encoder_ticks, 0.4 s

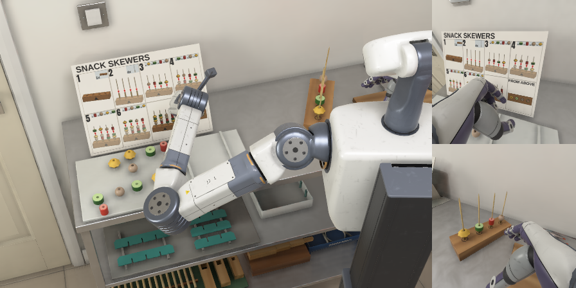R joints 74 56 -85 115 -117 36 -124, 535 -93 153, -3 48 -88, 94 32 14, 96, tips 15 -12 123, 21 106 124, 4 106 125, -13 107 122, -28 104 102. L joints -34 58 43 126 48 -69 75, 443 485 171, 40 -32 -86, -62 -78 0, 22, tips 15 -21 124, 15 -72 125, 6 -44 74, -10 -40 66, -22 -39 59. Torso joints 730. Base. Camera -841 372 1261, 72 3 -69, 2 -100 -1
2889,2687,1086,3359,713,2460,639,96,15,-12,123,21,106,124,4,106,125,-13,107,122,-28,104,102,1666,2711,2543,3481,2597,1268,2904,22,15,-21,124,15,-72,125,6,-44,74,-10,-40,66,-22,-39,59,730,0,0,2048

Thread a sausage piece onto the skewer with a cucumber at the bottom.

2888,2687,1086,3359,712,2460,640,96,15,-12,123,21,106,124,4,106,125,-13,107,122,-28,104,102,1582,2581,2682,3457,2634,1286,2764,22,15,-21,124,15,-72,126,6,-44,75,-9,-40,66,-21,-39,59,730,0,0,2048
